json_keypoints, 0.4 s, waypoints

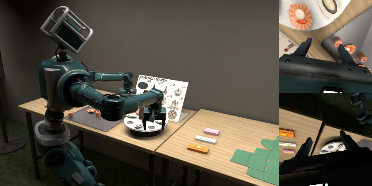R 401 -330 947, 13 29 -95, -91 42 0, 82. L 477 187 873, 0 0 -100, -95 32 0, 79. Base. Camera -181 -1388 1543, 40 86 -32, 90 -43 0
{"right": {"points": [385.6, -364.5, 1060.4, 447.9, -351.0, 946.7, 354.9, -308.6, 946.7]}, "left": {"points": [476.7, 187.5, 992.6, 430.1, 203.0, 872.4, 524.2, 171.8, 872.8]}, "base": [0.0, 0.0, 0.000]}

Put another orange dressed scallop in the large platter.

{"right": {"points": [385.5, -364.5, 1060.5, 447.7, -351.0, 946.6, 354.6, -308.8, 946.7]}, "left": {"points": [416.3, 258.2, 990.5, 368.8, 252.0, 870.4, 464.2, 263.8, 870.6]}}
